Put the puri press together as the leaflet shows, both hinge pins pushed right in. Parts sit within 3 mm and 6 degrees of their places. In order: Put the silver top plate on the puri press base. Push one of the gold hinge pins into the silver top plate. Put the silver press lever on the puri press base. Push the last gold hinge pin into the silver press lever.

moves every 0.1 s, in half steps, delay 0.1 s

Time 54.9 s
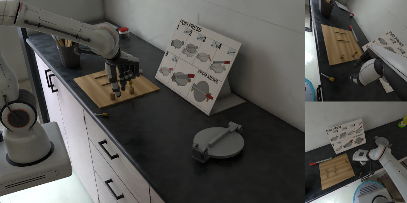C529 R460671589500600500530500595015t521541677i522593679m509562606r486557594l469555585e362571528

Rt500499500i499502500
Rt500489502i499514502
Rt500471503i499534502
Rt500454500i499542499
Rt501460498i501539495
Rt501473496i501523495
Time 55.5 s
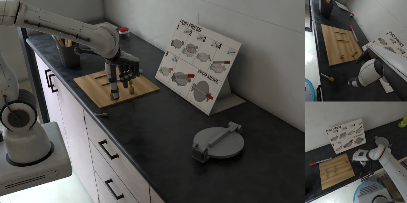C529 R460671589500600500530500595072t521504679i520632680m509562606r486557594l469555585e362571528

Rt500487497
hold
Ri500501500
hold
hold
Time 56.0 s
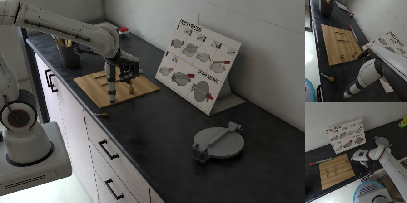C529 R460671589500600500530500595100t521484675i521649676m509562606r486557594l469555585e362571528

hold
hold
B498500500
B489500500
B474500500
B463500500
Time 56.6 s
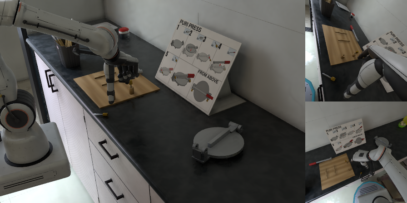C529 R453672586499600500530500595100t521484675i521649676m509562606r486557594l469555585e357571526

B460500500
B467500500
B482500500
hold
hold
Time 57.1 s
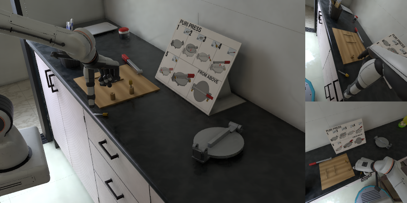C529 R442671582501600500530499595100t521484675i521649676m509562606r486557594l469555585e344571521

hold
hold
hold
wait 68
Rt500502501i500492502
Rt500507501i500486502
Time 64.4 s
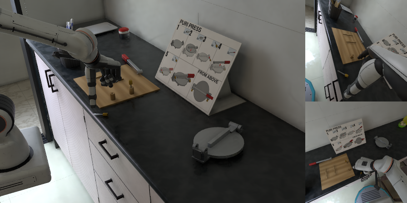C529 R442671582500600500530500595100t521484675i521648676m509562606r486557594l469555585e344571521

Rt500512501i500483501
R500500500t500514501i500488500
Ri500489500
Ri500487500
Rt500503498i500488500
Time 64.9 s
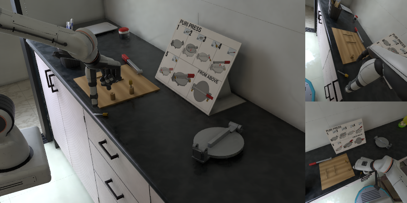C529 R442671582500600500530500595072t521501678i521626678m509562606r486557594l469555585e344571521

Rt500508500i500488497
Rt500512500i500488488
Rt500512500i501488481
Rt500510500i502489483
Rt500509498i502490491
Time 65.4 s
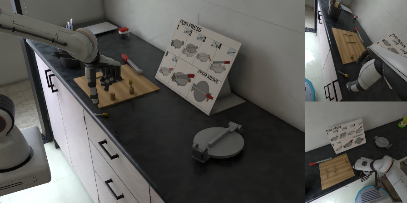C529 R442671582500600500530500595048t521514677i522603662m509562606r486557594l469555585e344571521

Rt500510492i502490497
Rt501512483i501494499
Rt501511480i500496499
Rt501510486i500498500
Rt501510494
